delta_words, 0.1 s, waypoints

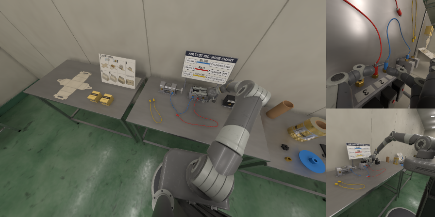R 344 811 661, -67 73 15, -71 -68 17, 27, tips 0 -26 158, 30 125 156, 0 24 160, -30 125 157. Base. Camera 889, 0 83 56, 100 0 0

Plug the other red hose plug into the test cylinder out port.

R left 22 up 20 near 21 tipnear 1 ccw 10 tipright 6 open 1t500500500i500500499m500500500r500500500 B500500500
